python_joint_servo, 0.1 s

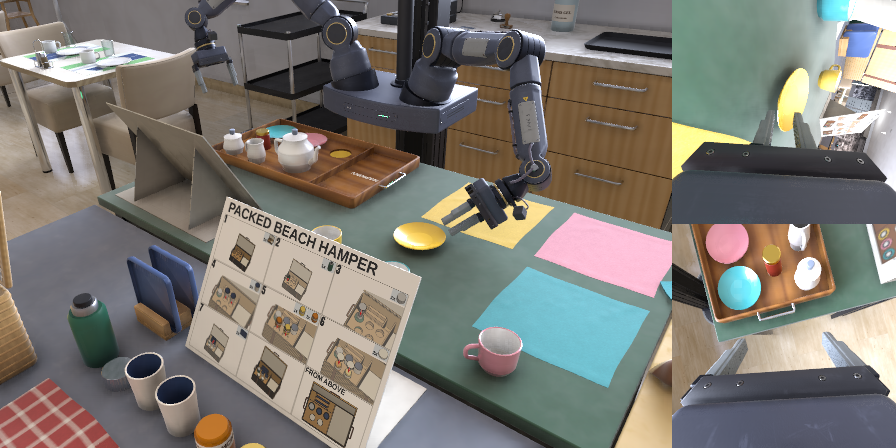R joints 61 29 21 85 -4 68 -121, 385 -471 184, 7 42 -90, 98 -18 0, 109. L joints 57 64 7 57 -137 -65 142, 527 500 41, 59 -60 -54, 38 -39 84, 26. Torso joints 576. Base. Camera 1545 1008 711, -66 -56 -51, -63 77 -3
right.servo_j([1.062, 0.505, 0.368, 1.480, -0.064, 1.192, -2.119])
right.gripper.move(0.109)
left.servo_j([1.003, 1.111, 0.124, 0.995, -2.389, -1.130, 2.472])
left.gripper.move(0.026)
torso.move(0.576)
base.move(0.000, 0.000, 0.000)

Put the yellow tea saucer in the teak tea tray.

left.servo_j([1.000, 1.112, 0.124, 1.006, -2.383, -1.108, 2.464])
